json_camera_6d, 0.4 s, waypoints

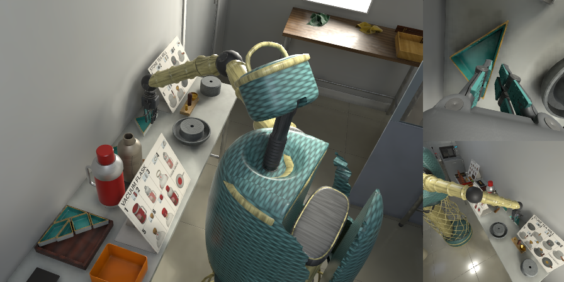R -331 -124 2012, -9 73 68, 95 26 -16, 18. Base. Camera 1388, 9 -72 -69
{"arm": {"position": [-0.331, -0.124, 2.012], "rotation": [0.296, -0.633, 0.716, 0.951, 0.264, -0.160], "gripper": 0.018}, "base": [0.000, 0.000, 0.000]}

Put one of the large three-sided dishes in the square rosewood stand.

{"arm": {"position": [-0.332, -0.122, 2.015], "rotation": [0.297, -0.637, 0.711, 0.951, 0.268, -0.157], "gripper": 0.018}, "base": [0.000, 0.000, 0.000]}
